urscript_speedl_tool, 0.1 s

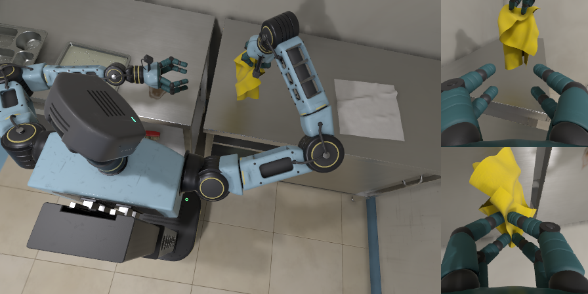R 163 644 546, -8 92 39, -97 -17 19, 0, tips 18 -18 129, 19 -2 128, -19 2 132, -19 -13 131. L -60 743 535, 99 9 9, 9 0 -100, 49, tips 19 33 131, 19 -33 131, -19 -33 131, -19 33 131. Camera 1822, 9 93 35, 100 -9 0

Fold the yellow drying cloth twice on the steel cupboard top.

speedl(in_tool([-0.012, -0.011, -0.003, 0.10, 0.10, 0.75]), a=5) # right
rq_move(255) # right
set_thumb([0.000, 0.000, 0.000]) # right
set_index([0.000, 0.000, 0.000]) # right
set_middle([0.000, 0.000, 0.000]) # right
set_ring([0.000, 0.000, 0.000]) # right
speedl(in_tool([-0.010, 0.000, 0.010, 0.37, -0.03, -0.01]), a=5) # left
rq_move(142) # left
set_thumb([0.000, 0.000, 0.000]) # left
set_index([0.000, 0.000, 0.000]) # left
set_middle([0.000, 0.000, 0.000]) # left
set_ring([0.000, 0.000, 0.000]) # left
